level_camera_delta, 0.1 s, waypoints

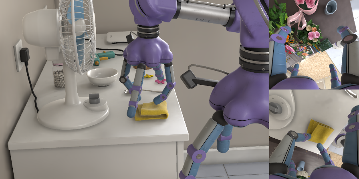R 16 493 1169, -4 100 0, 95 4 -32, 35, tips 0 -27 177, 142 0 161, 0 28 177, -142 0 161. L 166 386 587, 0 100 0, -24 0 97, 195, tips 0 110 179, 110 0 179, 0 -110 179, -110 0 179. Camera 1376, -1 37 93, 100 4 0

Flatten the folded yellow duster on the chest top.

R499500497499527502487t500504498i500500500m500495498r500500499
